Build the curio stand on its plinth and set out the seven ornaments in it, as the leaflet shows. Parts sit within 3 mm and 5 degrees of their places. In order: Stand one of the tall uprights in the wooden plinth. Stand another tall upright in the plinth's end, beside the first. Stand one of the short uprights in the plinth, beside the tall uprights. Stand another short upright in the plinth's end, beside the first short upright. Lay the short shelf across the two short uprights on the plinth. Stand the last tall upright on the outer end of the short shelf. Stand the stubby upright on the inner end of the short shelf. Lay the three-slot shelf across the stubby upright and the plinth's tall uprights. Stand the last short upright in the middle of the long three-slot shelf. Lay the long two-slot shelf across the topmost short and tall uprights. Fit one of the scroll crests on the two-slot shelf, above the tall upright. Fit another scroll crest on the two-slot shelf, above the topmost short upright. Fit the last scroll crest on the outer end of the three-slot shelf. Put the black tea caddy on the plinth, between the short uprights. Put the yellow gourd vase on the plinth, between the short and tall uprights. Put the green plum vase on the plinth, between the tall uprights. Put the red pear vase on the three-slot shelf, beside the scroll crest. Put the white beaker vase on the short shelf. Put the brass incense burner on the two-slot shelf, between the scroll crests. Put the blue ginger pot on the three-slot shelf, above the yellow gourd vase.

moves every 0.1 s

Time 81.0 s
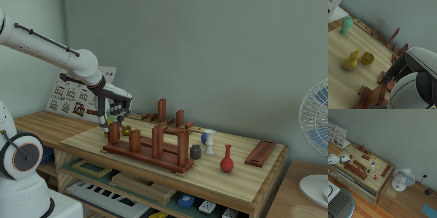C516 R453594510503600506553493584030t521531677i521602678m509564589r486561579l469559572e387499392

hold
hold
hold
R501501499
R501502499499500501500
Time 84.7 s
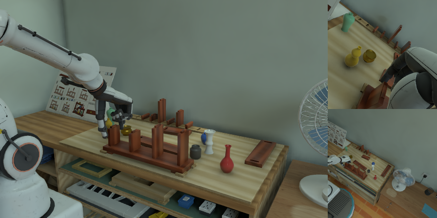C516 R454598510503600505553494585042t522522677i522611678m508562605r486557593l470555584e389498394

R501494501
R501488501r500501501
R501479502
R501472503t500499500i500501500
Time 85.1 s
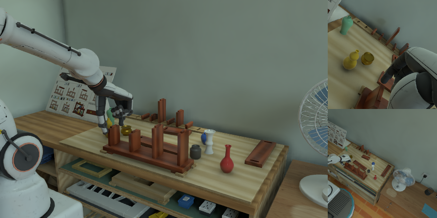C516 R454592510503600506553494584042t522522677i522611678m508562605r486557594l470555585e388499393

R503469505500501500500
R507471507499504501500t500497500i500502500
R513482510499509501500t500496500i500503500
R519494513499513500500t500498500
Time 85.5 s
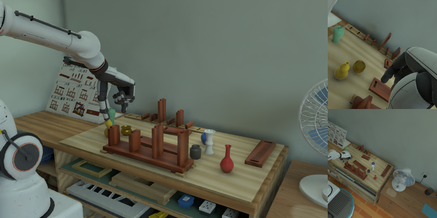C516 R457581513502600505559495581046t521520677i522613678m508562605r486557594l470555585e389498394

R522500516500515500500t500495500i500505500
R522501518500515500500t500498500i500502500
R522502516500515499500t500493500i500506500
R523502515500516499500t500498500i500502500
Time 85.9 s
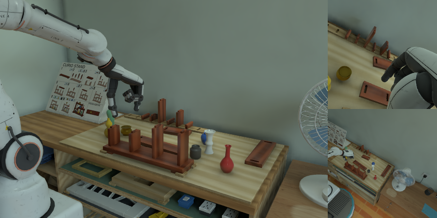C516 R466581520502600504575496565052t521516677i522617678m508562605r486557594l470555585e396494404

R523502515500516499500t500494500i500506500
R523502516500516499500t500498500i500502500
R522502515500516499500t500493500i500507500
R522503515499516499500t500498500i500502500
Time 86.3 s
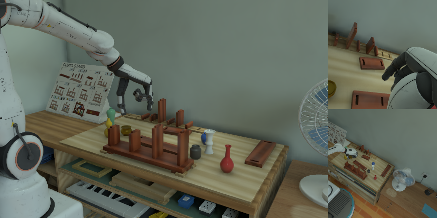C516 R476582527503600503589496545060t521511677i522622678m508562605r486557594l470555585e403492416

R522503515499515499500t500493500i500507500
R523502516500515499500t500498500i500502500
R523501516500515499500t500493500i500507500
R522502516500516499500t500497500i500502500
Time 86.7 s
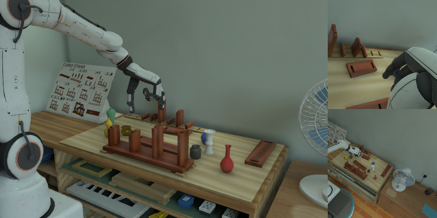C516 R485583534503600502597496523068t521505677i522628678m508562605r486557594l470555585e410493431

R521503516499515499500t500492500i500507500
R521503516499515500500t500497500i500502500
R523505516500516500500t500493500i500507500
R524507516500515500500t500497500i500503500
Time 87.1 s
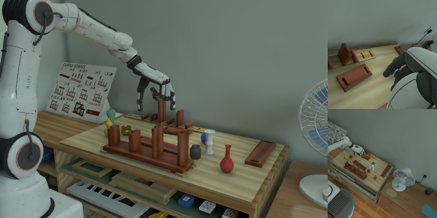C516 R495584542503600500600497499078t521498677i521634678m508562605r486557594l470555585e417497446

R525510517500515500500t500492500i500508500
R526513518500515500500t500497500i500503500
R527515518500515500500t500493499i500507499
R527516518500515500500t500497500i500503500
